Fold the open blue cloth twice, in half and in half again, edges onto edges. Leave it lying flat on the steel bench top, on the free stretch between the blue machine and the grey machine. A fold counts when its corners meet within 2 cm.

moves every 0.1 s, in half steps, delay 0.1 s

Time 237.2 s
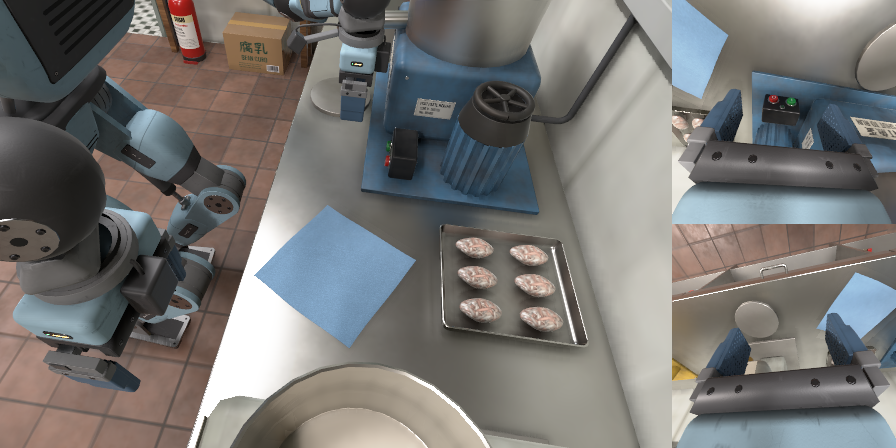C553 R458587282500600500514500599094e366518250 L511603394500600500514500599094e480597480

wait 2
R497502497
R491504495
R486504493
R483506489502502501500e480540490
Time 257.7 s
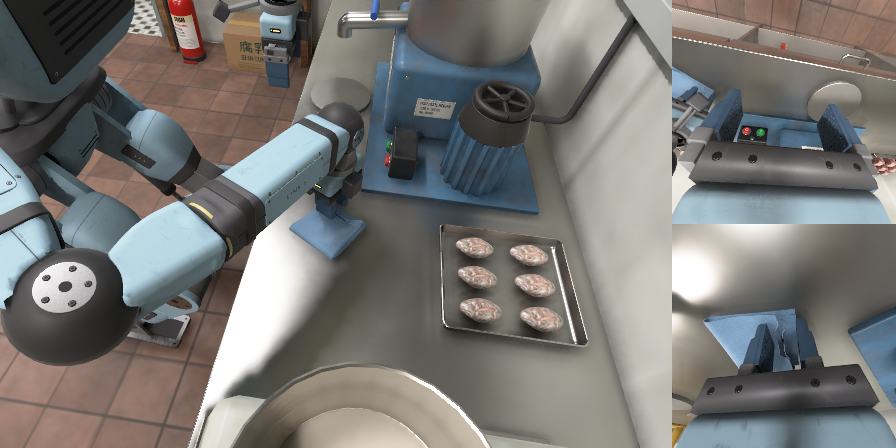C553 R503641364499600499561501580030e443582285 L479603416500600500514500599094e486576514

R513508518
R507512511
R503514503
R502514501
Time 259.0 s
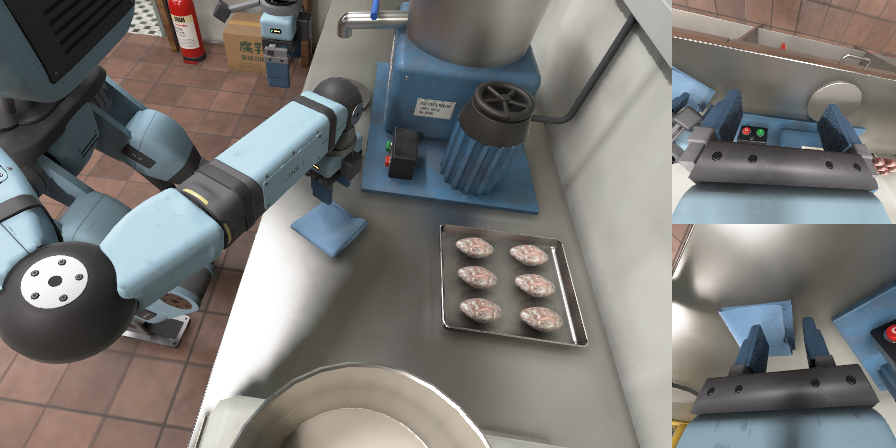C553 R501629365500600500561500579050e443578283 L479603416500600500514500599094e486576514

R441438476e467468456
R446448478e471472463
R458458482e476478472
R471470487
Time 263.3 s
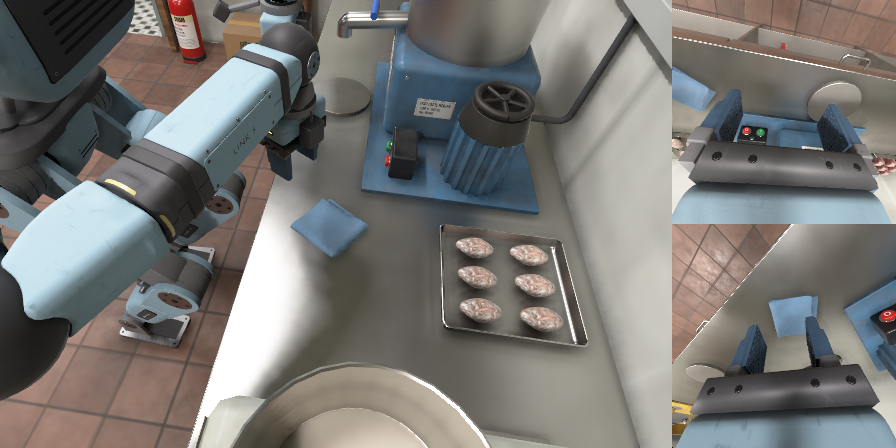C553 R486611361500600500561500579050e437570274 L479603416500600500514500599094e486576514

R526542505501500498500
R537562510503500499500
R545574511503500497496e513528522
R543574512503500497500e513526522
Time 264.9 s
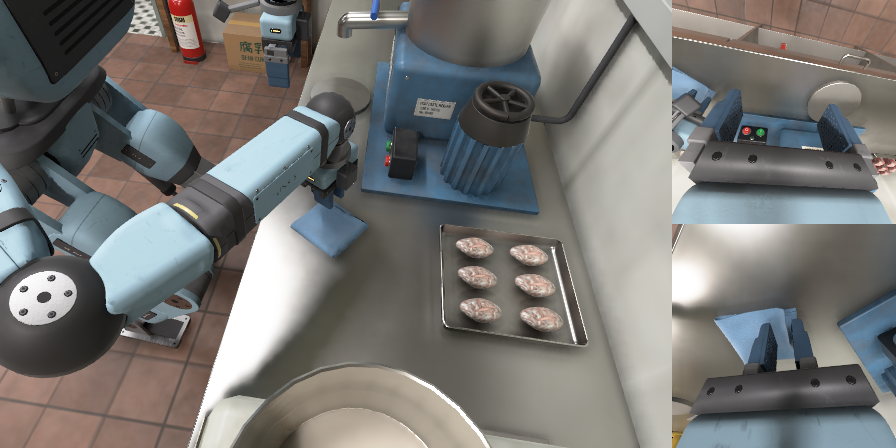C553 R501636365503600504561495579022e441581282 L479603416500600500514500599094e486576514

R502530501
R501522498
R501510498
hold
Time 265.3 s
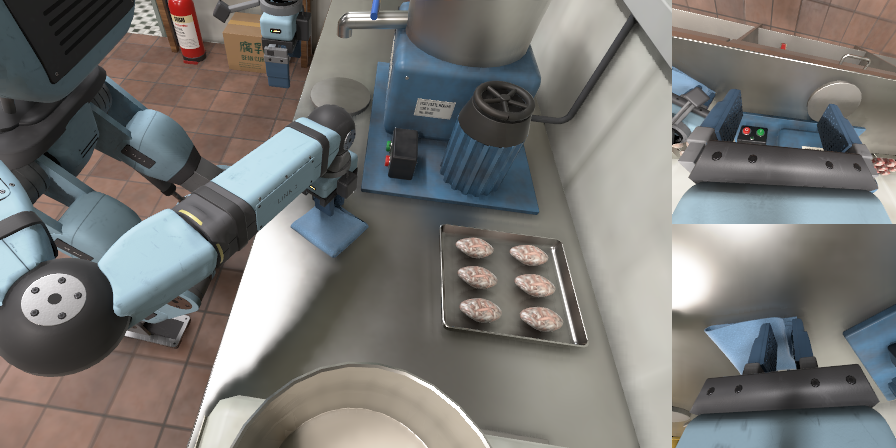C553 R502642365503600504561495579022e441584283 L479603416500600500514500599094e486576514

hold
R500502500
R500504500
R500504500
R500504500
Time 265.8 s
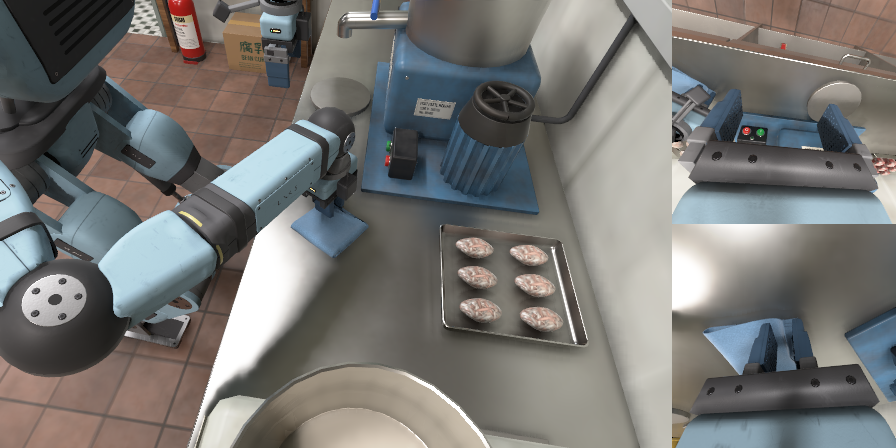C553 R502642365503600504561495579022e441584283 L479603416500600500514500599094e486576514

hold
R500504500
hold
R500506500
R498506499500500500496
R497504497
R496506494
R496506494502502501496
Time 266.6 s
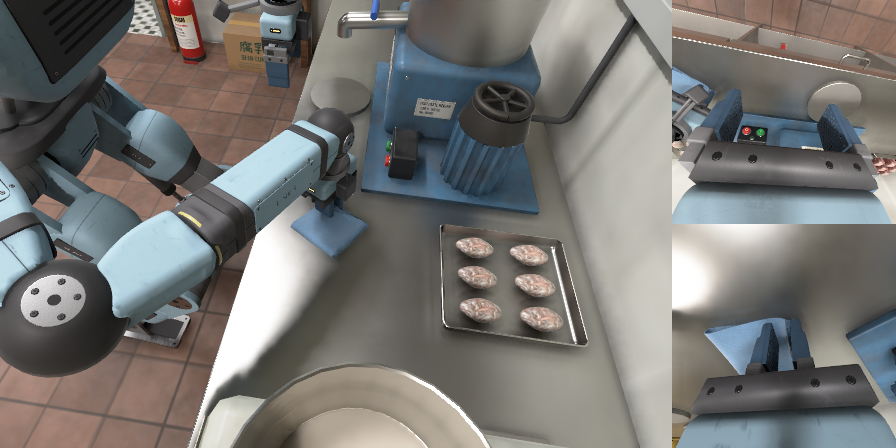C553 R501642365503600504561495579018e441584283 L479603416500600500514500599094e486576514

R494506493
R494506493500500500496
R496506494
R497506497500500500497
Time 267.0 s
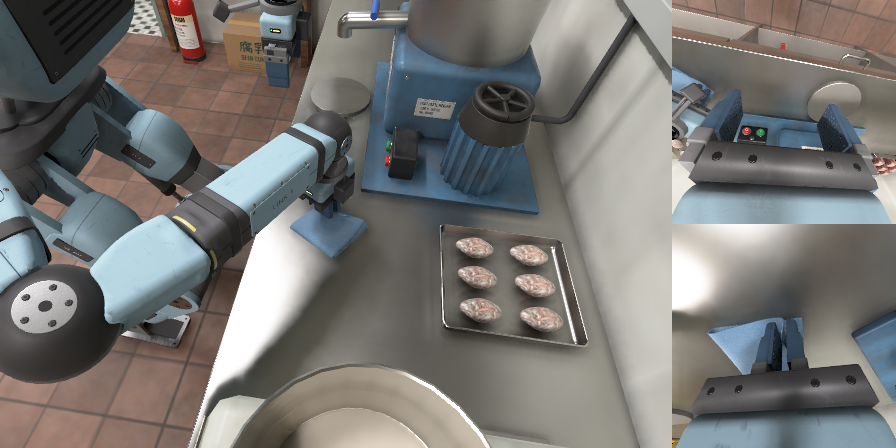C553 R500642363503600504562495579010e440585282 L479603416500600500514500599094e486576514

R498506499
R500506500500500500497
hold
hold
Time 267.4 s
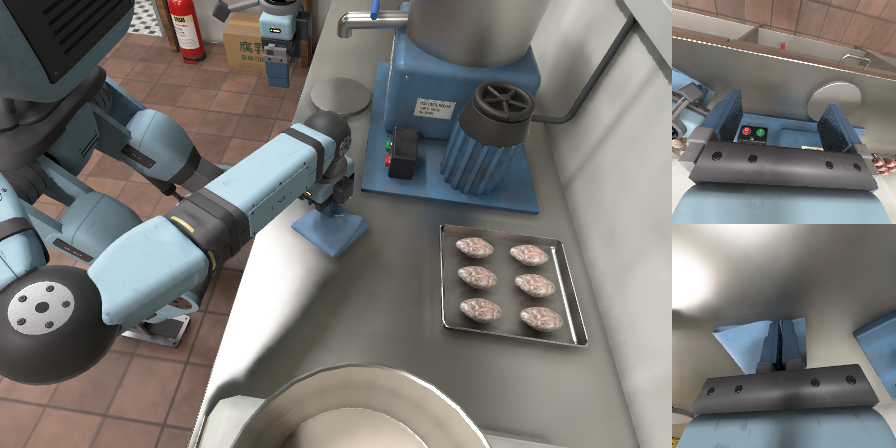C553 R500642363503600504562495579003e439584281 L479603416500600500514500599094e486576514

R500500500
R502494501
R501490503500500500506
R505490504
R511494506
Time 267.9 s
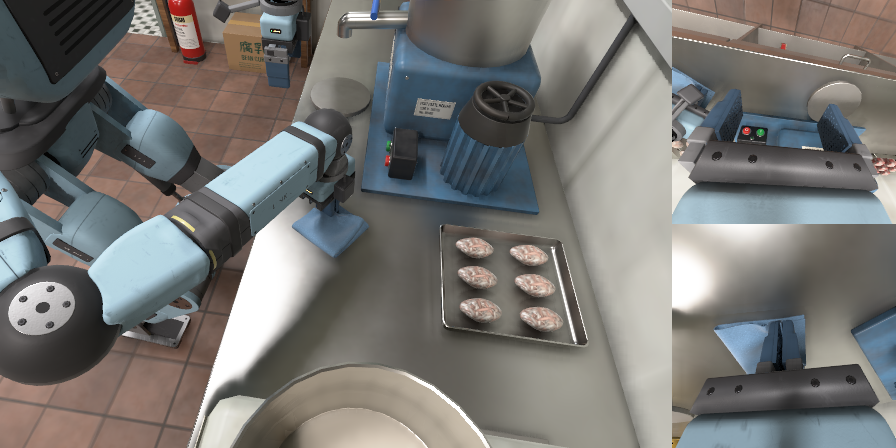C553 R501641363503600504562495579003e440584281 L479603416500600500514500599094e486576514

R512500507
R511506506
hold
R502502501
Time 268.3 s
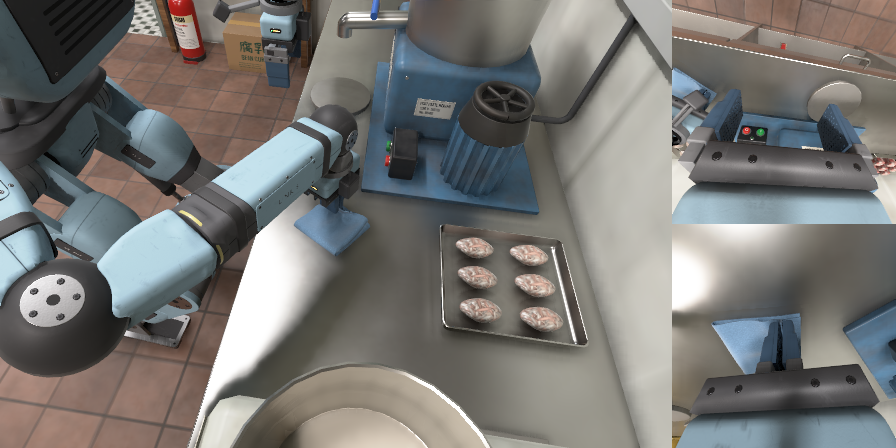C553 R503641365503600504562495579003e441584283 L479603416500600500514500599094e486576514

hold
hold
R498486499
R498472499
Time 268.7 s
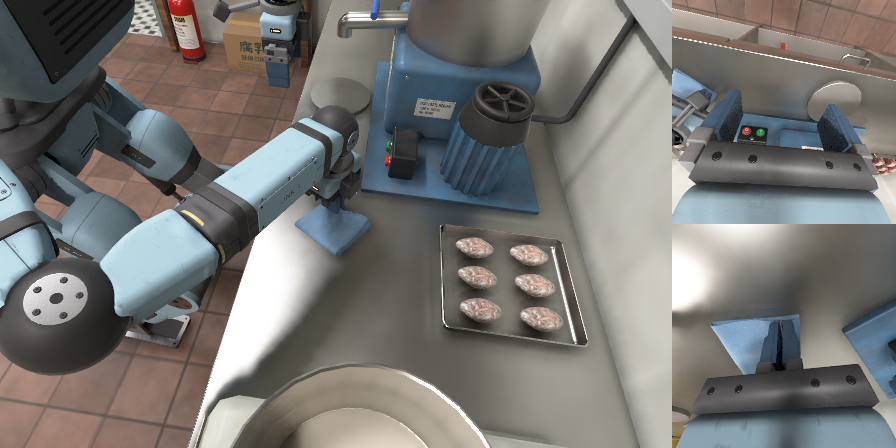C553 R503641365503600504562495579003e441584284 L479603416500600500514500599094e486576514

R502474501
R507484505
R508500507
R508516507
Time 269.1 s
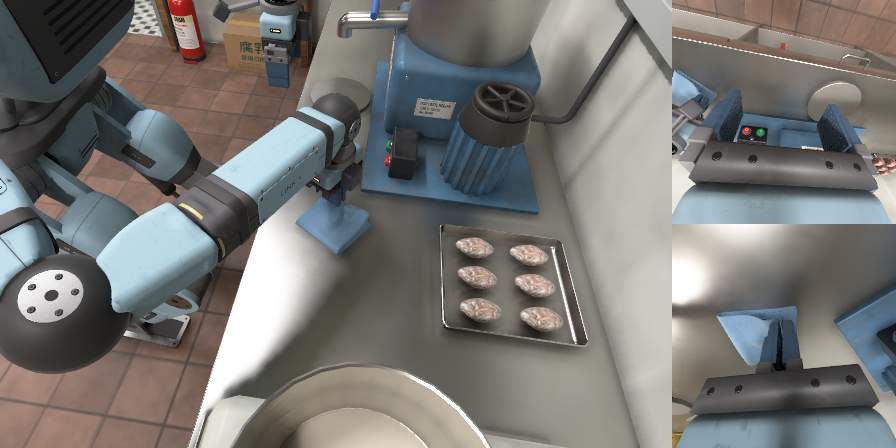C553 R504636365503600504562495579003e442582283 L479603416500600500514500599094e486576514

R504524506
R501522503
R500512500
hold
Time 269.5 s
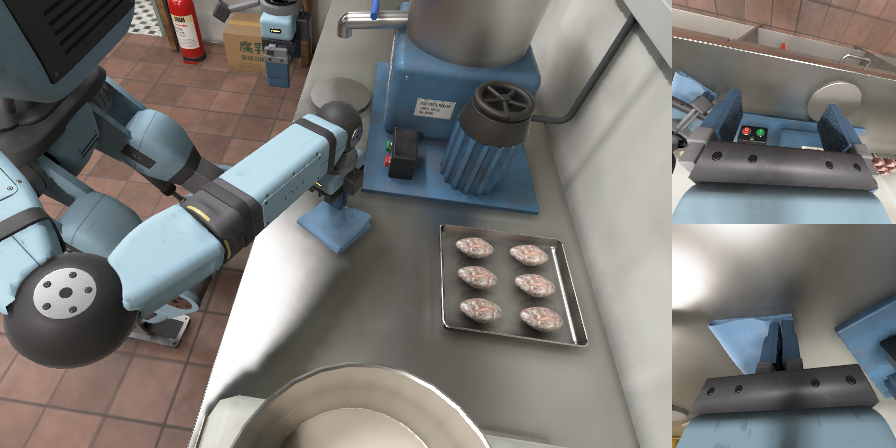C553 R504641366503600504562495579003e442585285 L479603416500600500514500599094e486576514

hold
R499506497
R500510496500500500510
R502508501500500500509
R504502506500500500517
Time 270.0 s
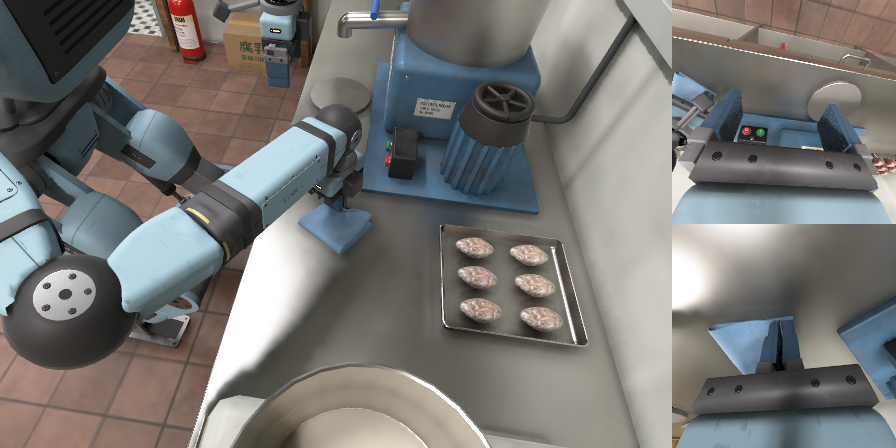C553 R504642366503600504562495579003e442585285 L479603416500600500514500599094e486576514

R505500508
R506498507
R504496506
R502494507
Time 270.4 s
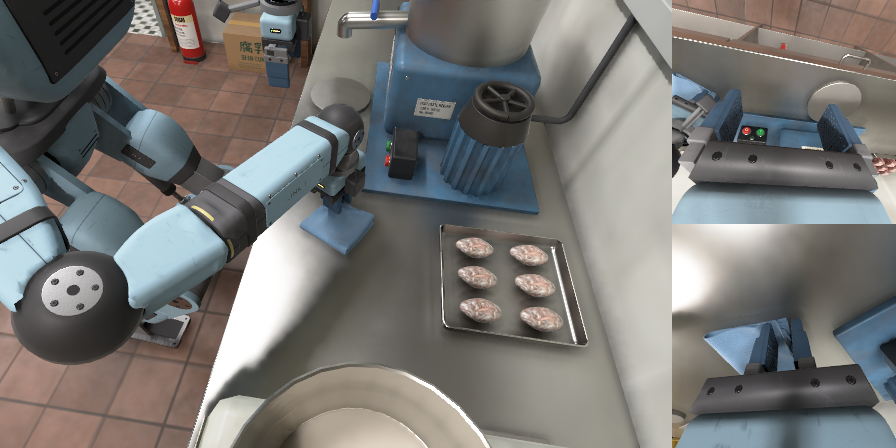C553 R505642367503600504562495579020e443585286 L479603416500600500514500599094e486576514

R500496511
R501498513e510494508
R504504512
R504508508
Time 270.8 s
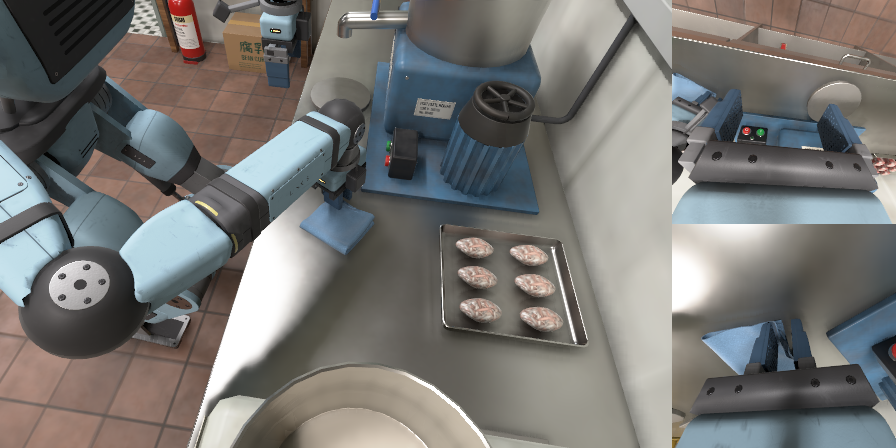C553 R506641369503600504562495579020e445585288 L479603416500600500514500599094e486576514

R502512505
R501512503
hold
hold
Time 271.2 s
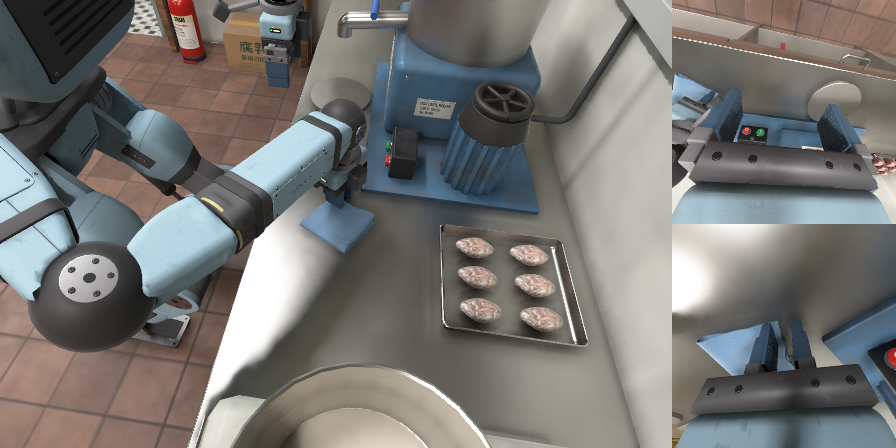C553 R506642371503600504562495579020e445585289 L479603416500600500514500599094e486576514

hold
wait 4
R500490500502500501500
R498468499502500501515
R492450499
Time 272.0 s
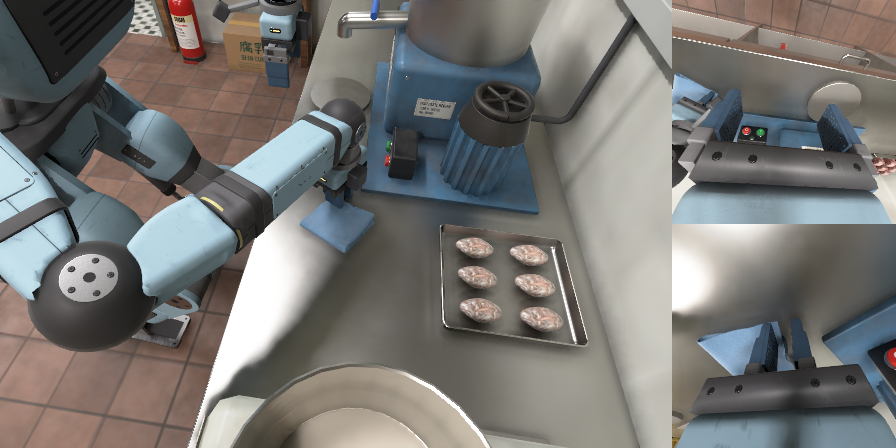C553 R506642371503600504562495579020e445585289 L479603416500600500514500599094e486576514

R485446499
R489466500
hold
hold
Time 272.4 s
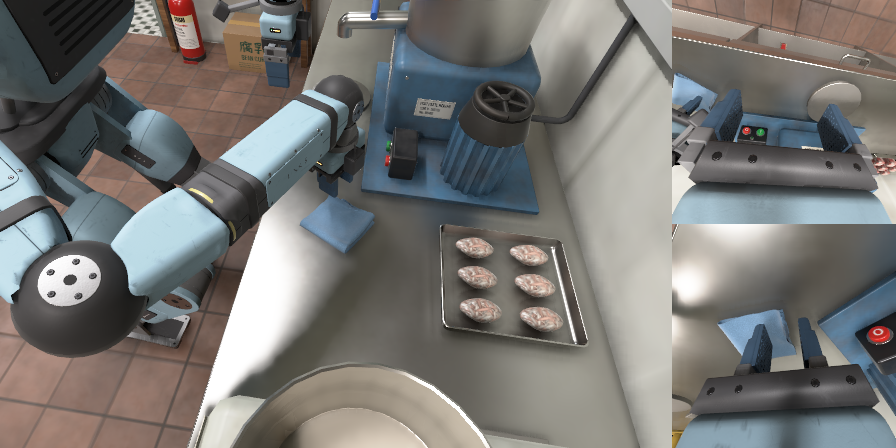C553 R504632370503600504562494579035e445582287 L479603416500600500514500599094e486576514

hold
hold
hold
R500500500
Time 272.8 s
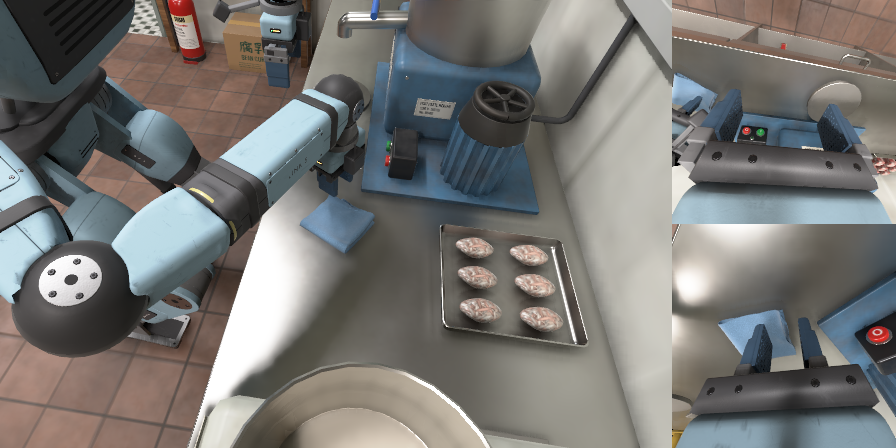C553 R504632370503600504562495579035e445582287 L479603416500600500514500599094e486576514

hold
hold
R502502494497510497500
R504504491492520493500
R504506489486530491500e505494504
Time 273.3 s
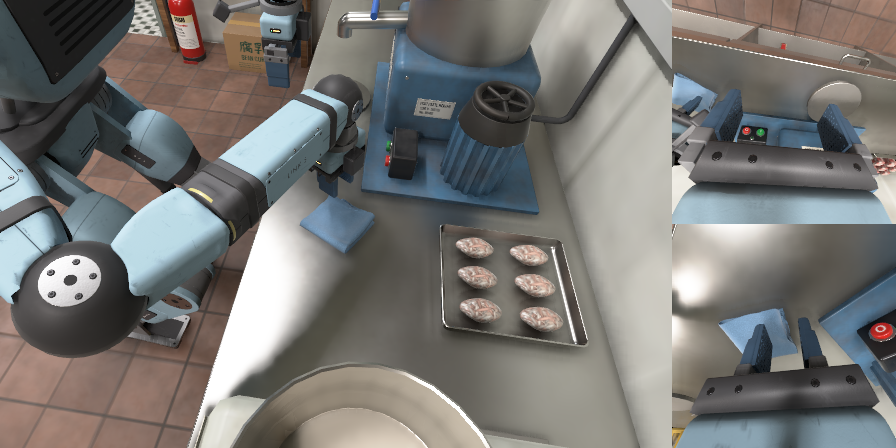C553 R505632370505600502566495575035e445582286 L479603416500600500514500599094e486576514

R506508485483538489500e508492507
R506508483483542489500
R504508482480544490500
R503508482479544492500
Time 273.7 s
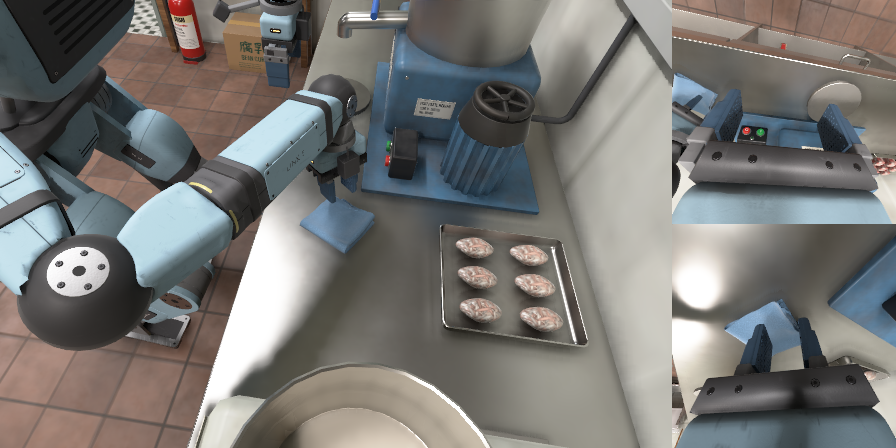C553 R506634366511599487584497554035e446581288 L479603416500600500514500599094e486576514

R502508484479542494500
R501508485481538495500
R503506486484532498500e513496516
R502504490487524500500e511498515
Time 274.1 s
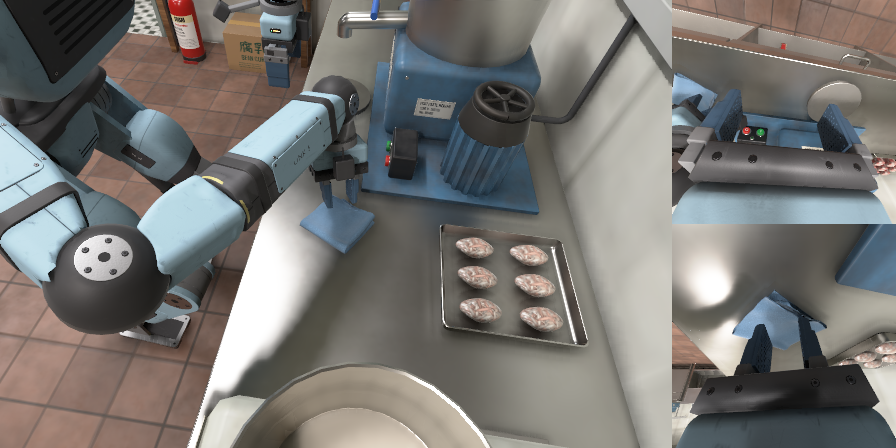C553 R506636363509595469597499526035e449582292 L479603416500600500514500599094e486576514

R501502492490518498500e507502511
R500502496494510500500
hold
hold
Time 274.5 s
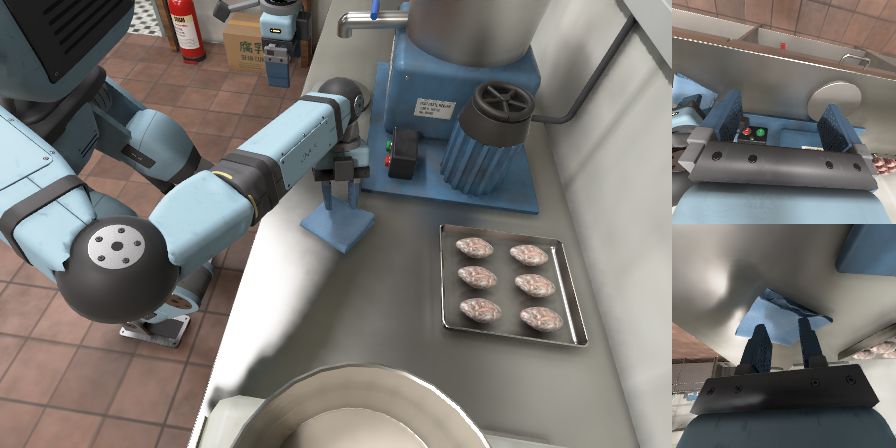C553 R506636361505593463599500514035e451582294 L479603416500600500514500599094e486576514

R502500501504492501505
R504498501507484505500
R506498502508478507500
R507498503510474508500
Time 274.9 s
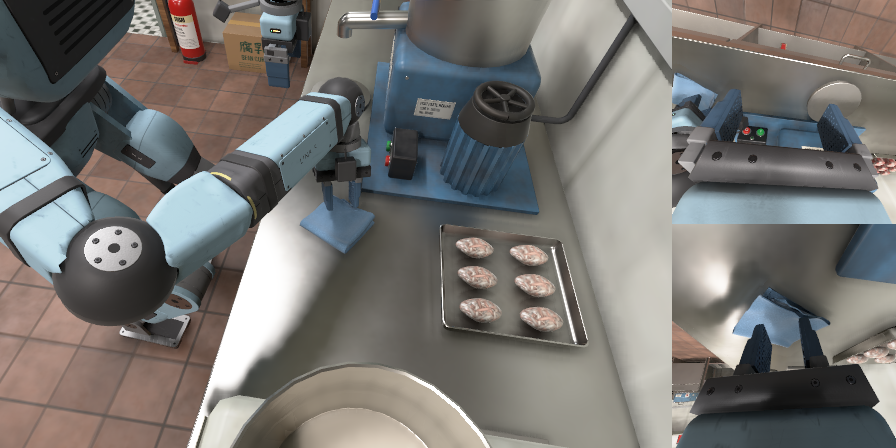C553 R507636362506594466597502522040e450582294 L479603416500600500514500599094e486576514

R508496501511470511500
R508496501510470512500
R506498502508470512500
R506498502508468512500e501488496
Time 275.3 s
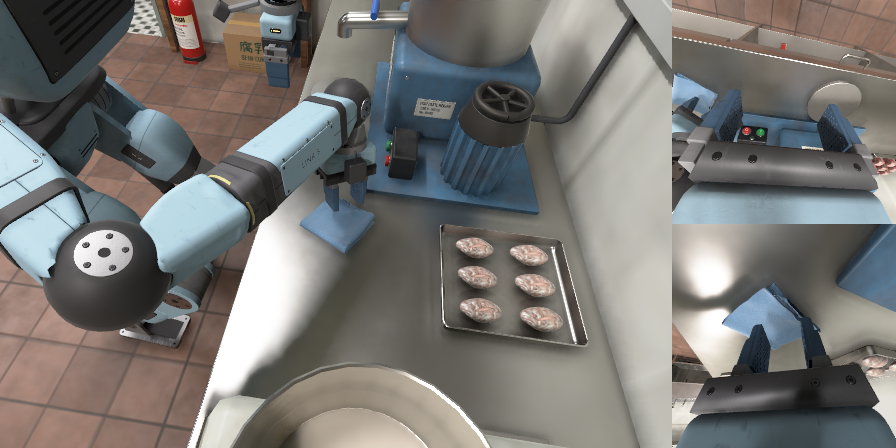C553 R509635362504597475590507544040e449581292 L479603416500600500514500599094e486576514

R506496502508468512500
R506496500506470513500
R506498500506470513500
R507500503506470513500
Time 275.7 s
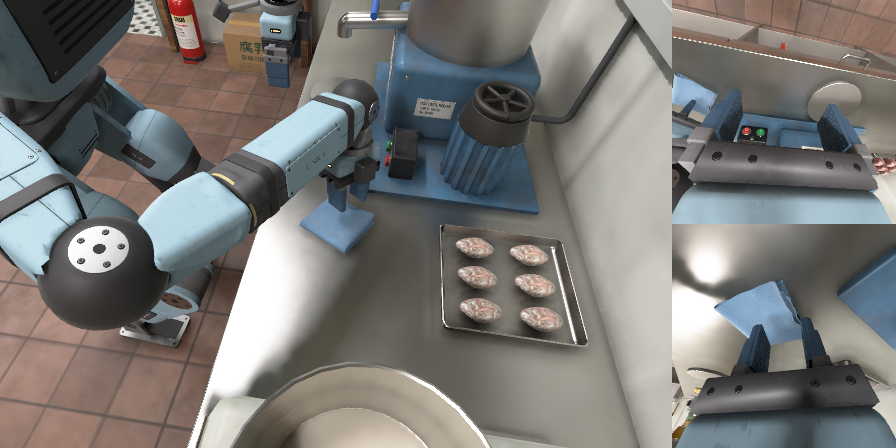C553 R510635362500598480575513564040e450579292 L479603416500600500514500599094e486576514

R506500502503468514500
R506500500501468513500
R506502500501470513500
R504506500501474513500
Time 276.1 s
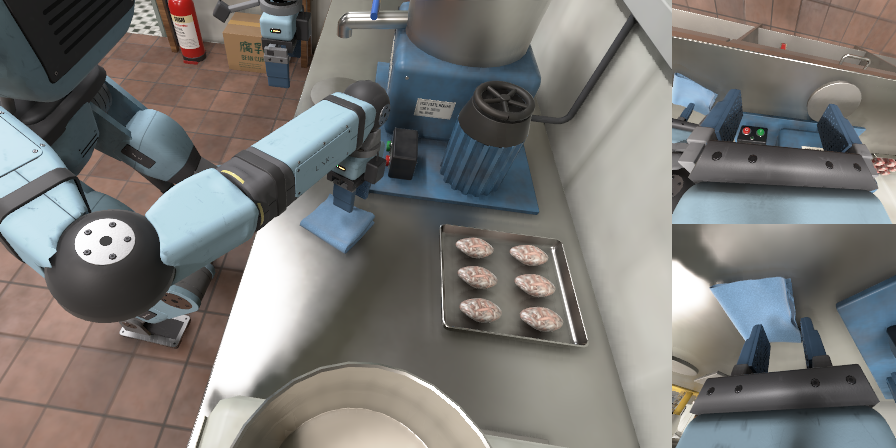C553 R511635363495598482556518581040e451578293 L479603416500600500514500599094e486576514

R503518499500480511500
R503530499500486506500e505504508
R500528500499492502500
R501520498
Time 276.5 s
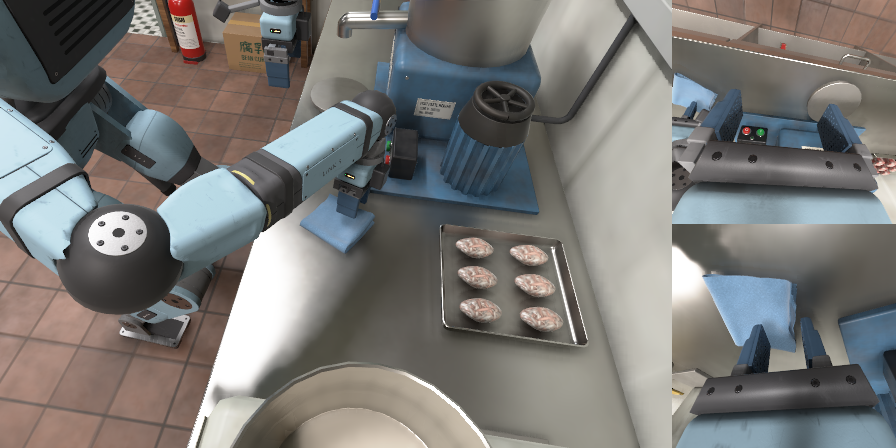C553 R512639362491598481543521588040e452579295 L479603416500600500514500599094e486576514

R498508495
R493502491
R490498488
R487498489
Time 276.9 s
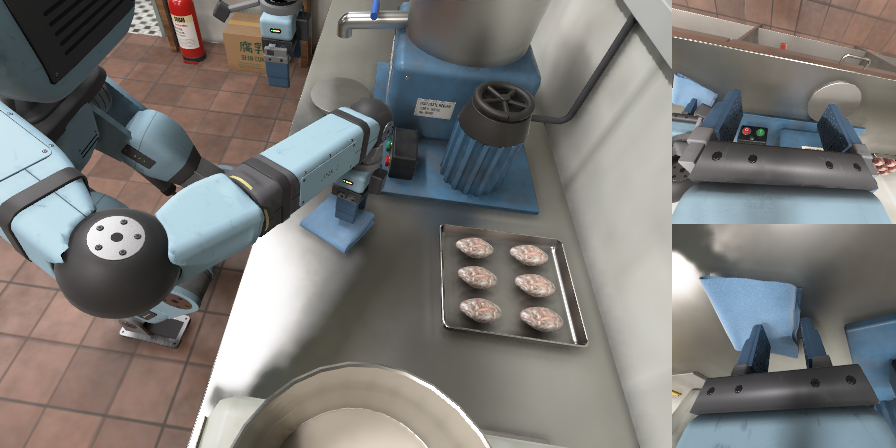C553 R511641361491598481542521588040e452579294 L479603416500600500514500599094e486576514

R487498495
R488498504
R488498508
R488498508
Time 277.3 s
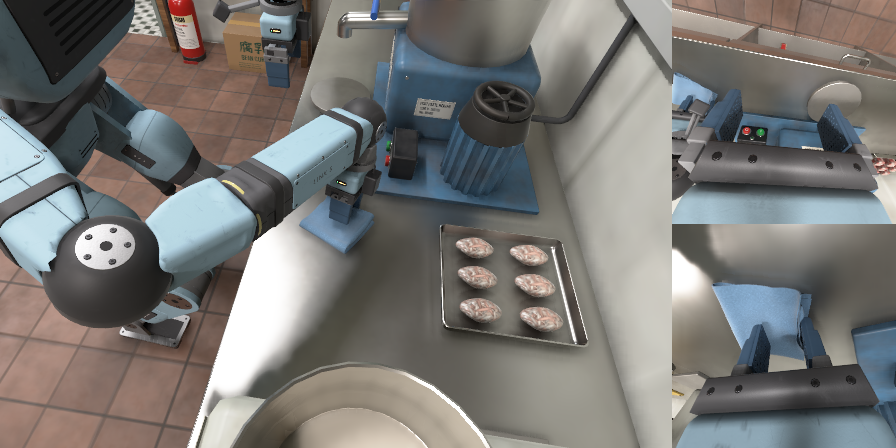C553 R508640361491598481543521588040e450579292 L479603416500600500514500599094e486576514

R489498507
R491498507
hold
hold
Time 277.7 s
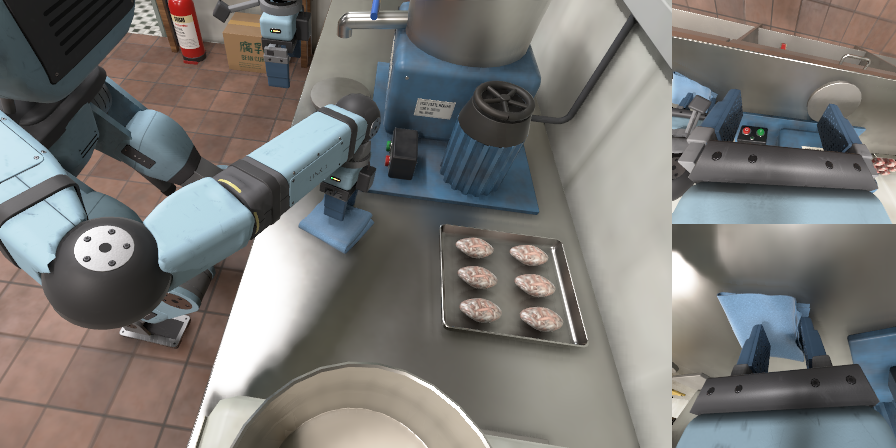C553 R506640362491598481543521588040e450580292 L479603416500600500514500599094e486576514

R499500502
hold
R500500500
hold
R499502504503504499496
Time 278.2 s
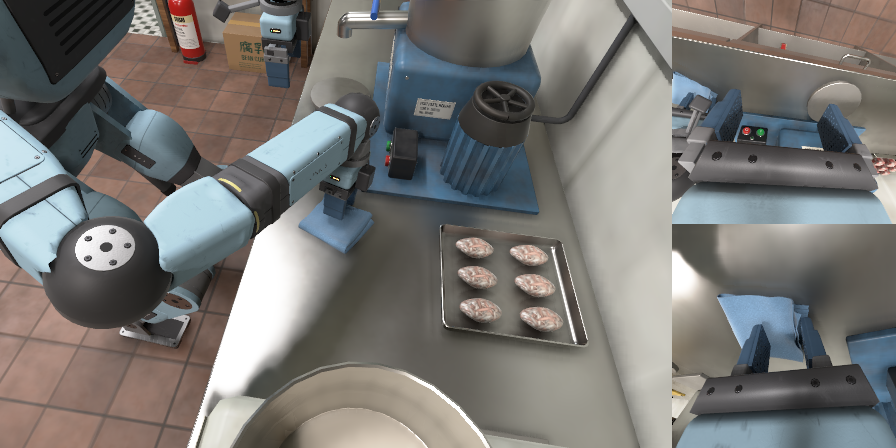C553 R506640362491598481543521588040e450580292 L479603416500600500514500599094e486576514

R494506511505508498500
R494508515508512496500
R496508516508514496496
R498506512505510498500
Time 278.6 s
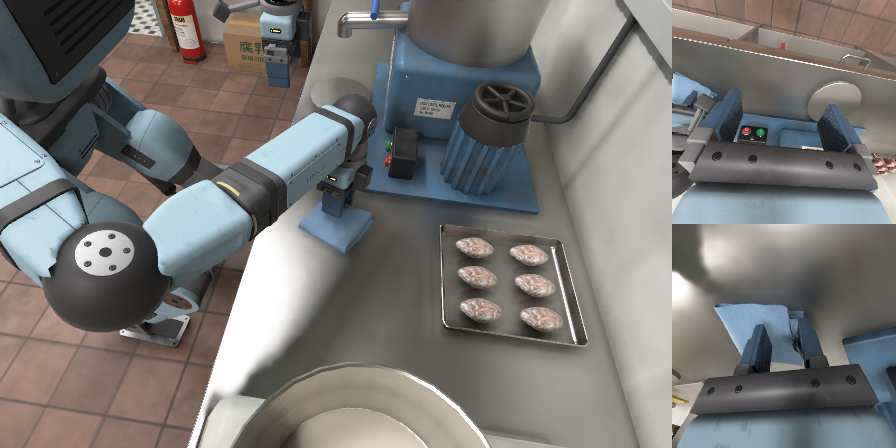C553 R505641364492599485548517586036e449581292 L479603416500600500514500599094e486576514

R500504506503504499496
hold
R500500500500500500496
hold
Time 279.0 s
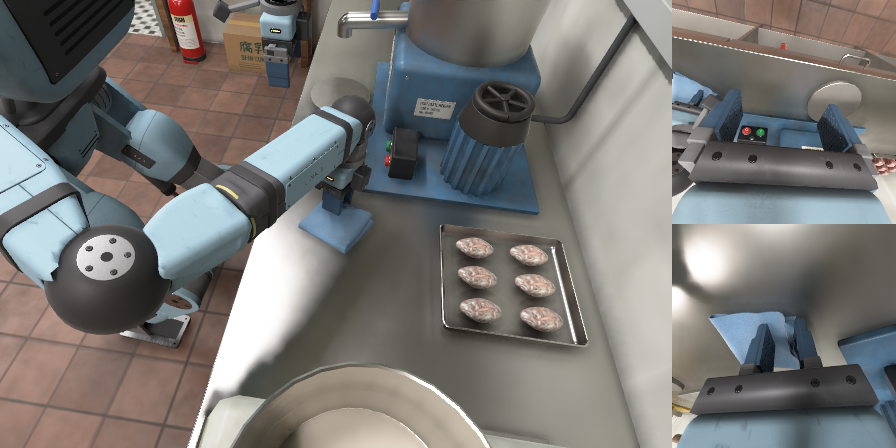C553 R505642366492599488552514584028e449583292 L479603416500600500514500599094e486576514

R500498500500500500496
hold
R500500500500500500496
hold
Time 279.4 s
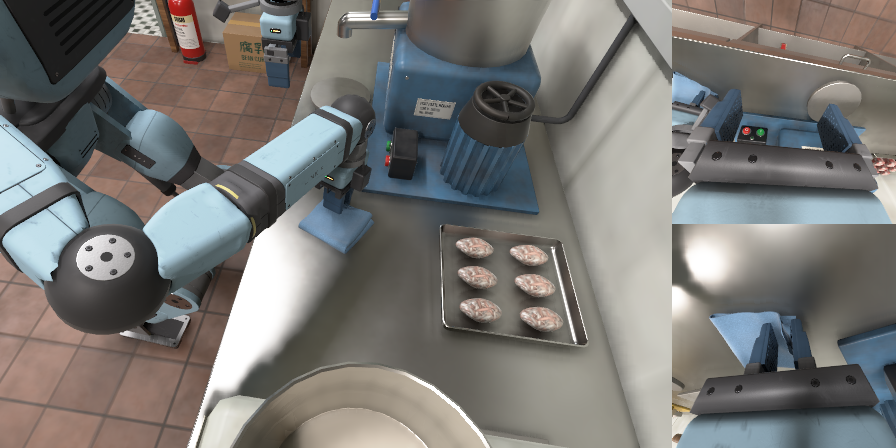C553 R505642366492599488552514584020e449583292 L479603416500600500514500599094e486576514

R500500500500500500496
hold
hold
R500500500500500500497
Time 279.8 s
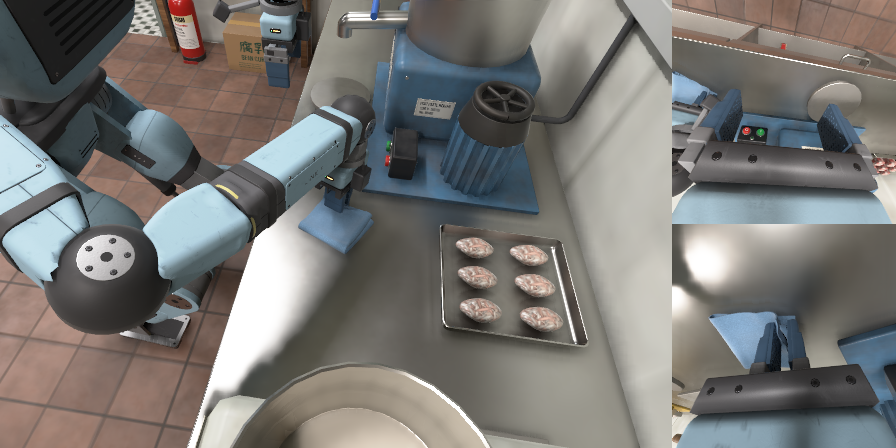C553 R505642366492599488552514584012e449583292 L479603416500600500514500599094e486576514

hold
R500500500500500500497
hold
R500500500500500500497
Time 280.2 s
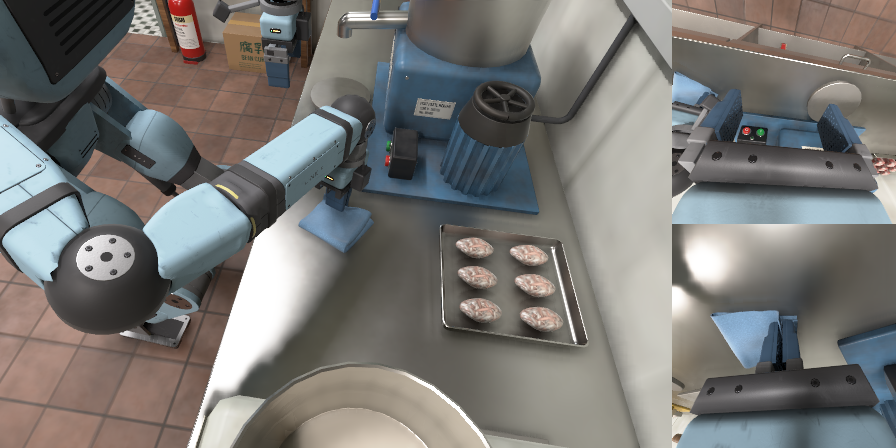C553 R505642366492599488552514584004e449583292 L479603416500600500514500599094e486576514

hold
hold
R500502500500500500506
hold
hold
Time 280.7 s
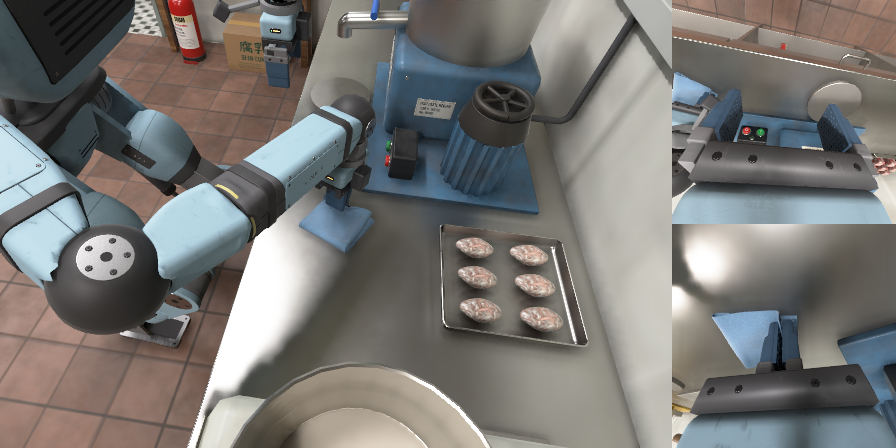C553 R505642366492599488552514584003e449583292 L479603416500600500514500599094e486576514

hold
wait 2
R500492500
R502484501501500498500
R506484500
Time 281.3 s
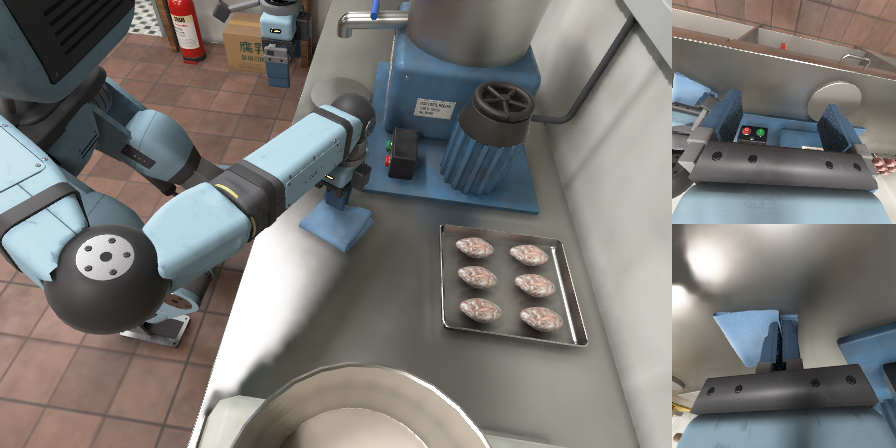C553 R505641366492599488552514584003e449582292 L479603416500600500514500599094e486576514

R508490501
R507500503
R506510502
R504516501e502500505
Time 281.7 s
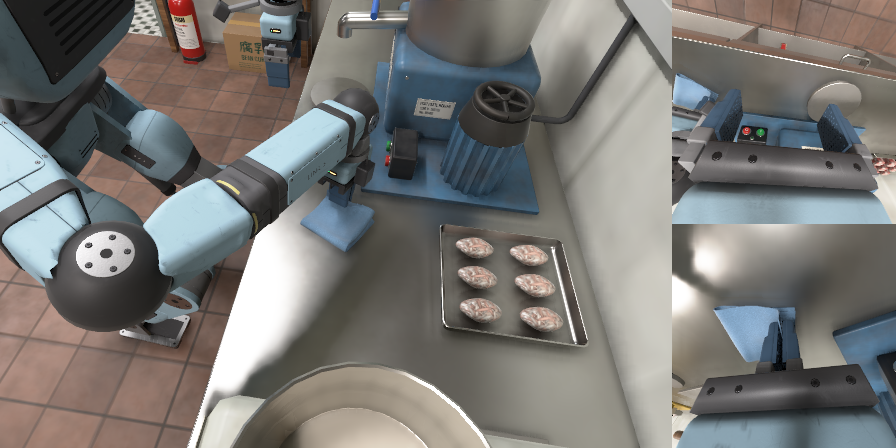C553 R507639366493599488552514584003e449582292 L479603416500600500514500599094e486576514

R502514501
R500508500
hold
hold
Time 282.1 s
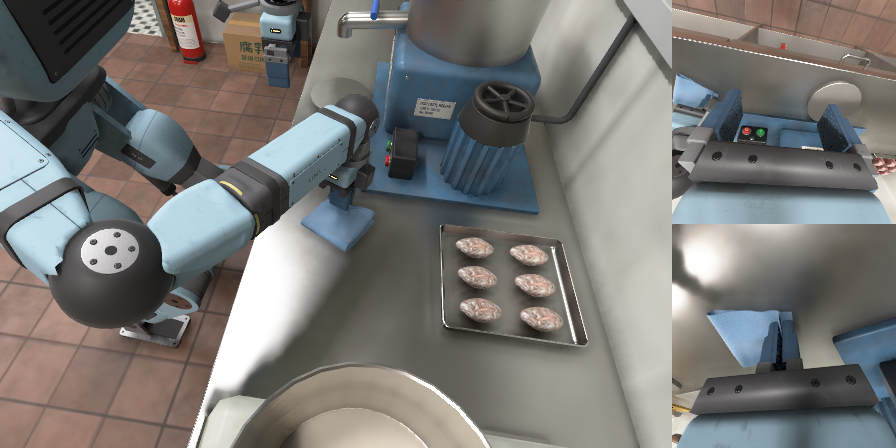C553 R507642366493599488552514584003e450582293 L479603416500600500514500599094e486576514

R502500501503502499512
R503500503507502498500
R503498503508502496500
R500496504508504495500
R496496505508504495500
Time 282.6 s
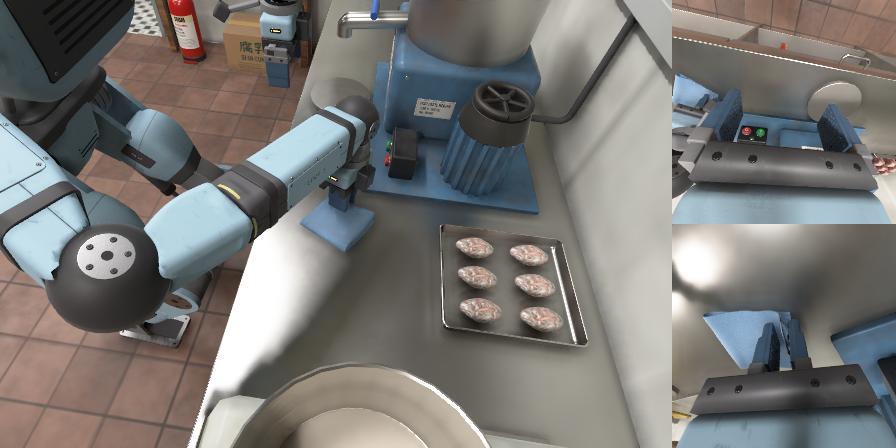C553 R507642367494600492553510584015e449583292 L479603416500600500514500599094e486576514

R492498505508504495500
R490498509507504494500
R489500511506504496500
R498502512505504498500
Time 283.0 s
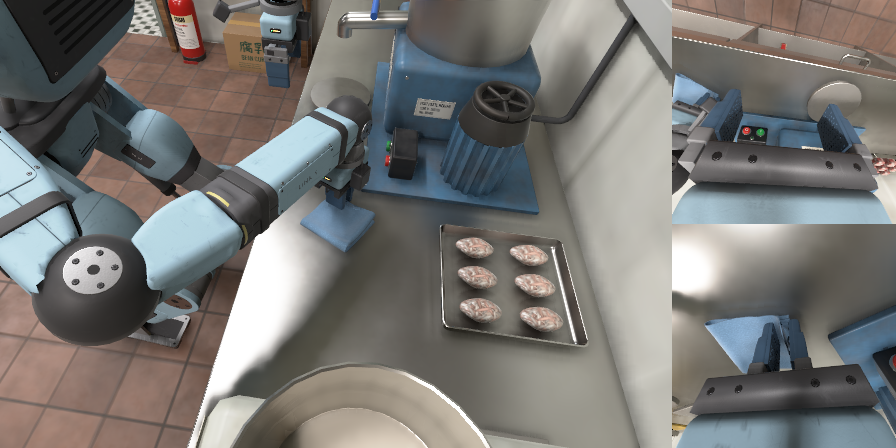C553 R506641368499600498556502583015e446584290 L479603416500600500514500599094e486576514

R508502514503504499500
R511502515500504500500
R510504514
R505506508
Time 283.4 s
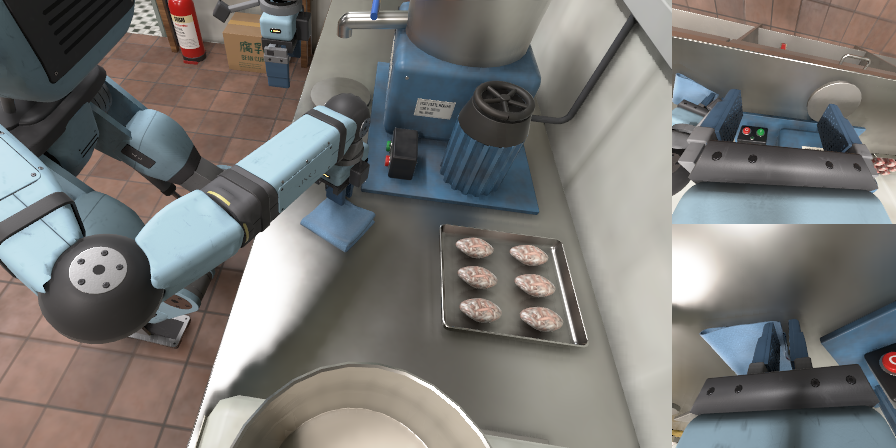C553 R507641371500600500559500581015e447585291 L479603416500600500514500599094e486576514

R503508503
R502510501
R502510501
R500510500
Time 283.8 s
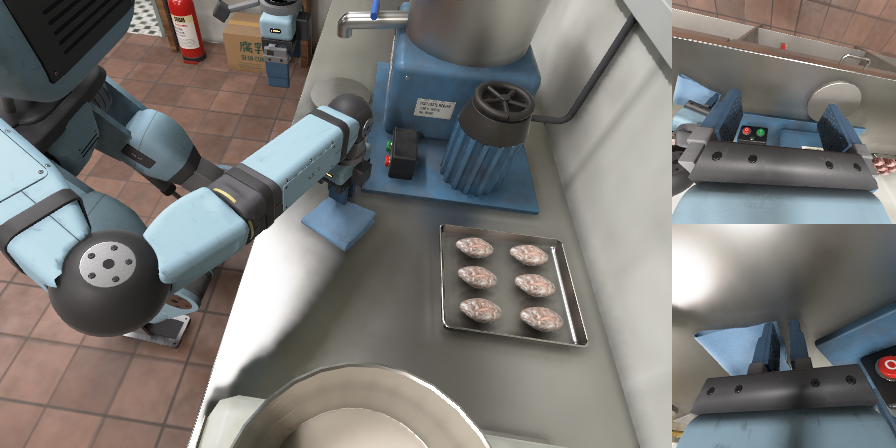C553 R507643372500600500559500581015e448586293 L479603416500600500514500599094e486576514

hold
hold
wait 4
R500490500
R498468499502498501525
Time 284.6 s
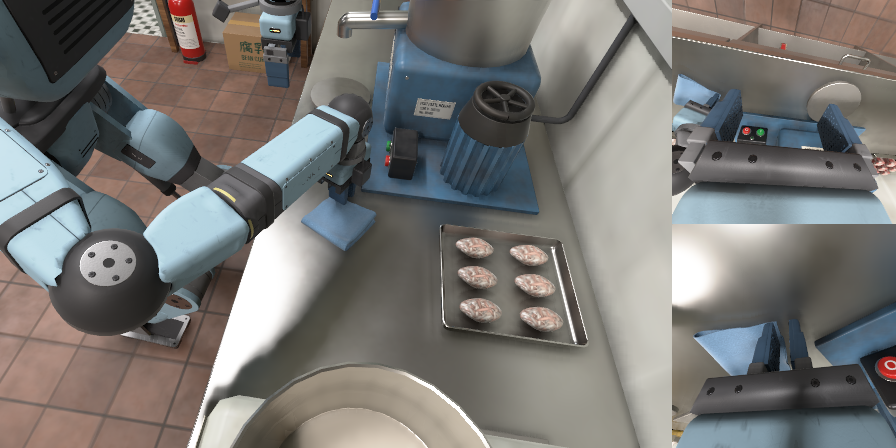C553 R507642373500600500559500581015e448586293 L479603416500600500514500599094e486576514

R491454495500500500500e499476485
R486452491500502500500e498472482
R489470494
R497490497500502500500
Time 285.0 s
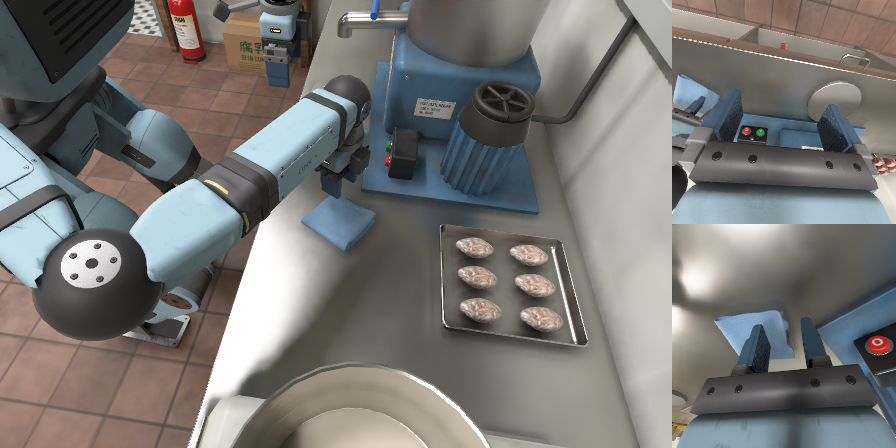C553 R506633371500600500559500581040e448582290 L479603416500600500514500599094e486576514

hold
hold
hold
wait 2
R490484488500500500510
